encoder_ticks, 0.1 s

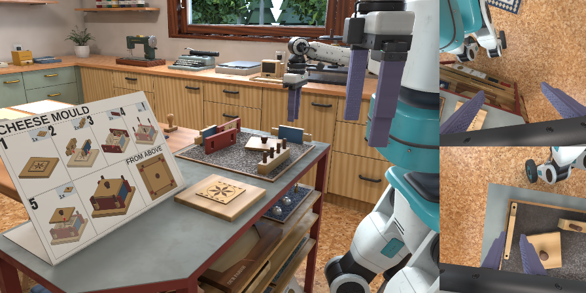R joints -42 64 47 121 -105 102 -141, 271 -489 111, 0 0 -100, 47 88 0, 32. L joints 113 73 -77 137 -58 108 -110, 261 271 305, 0 0 -100, 0 100 0, 128. Torso joints 340. Base. Camera 446 824 462, 7 -94 -34, -100 -8 0
1567,2780,2588,3425,852,3203,446,32,3336,2874,1175,3608,1386,3274,801,128,340,0,0,2048

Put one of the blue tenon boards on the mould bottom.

1566,2780,2582,3410,845,3192,432,32,3336,2873,1175,3607,1386,3275,802,128,340,0,0,2048
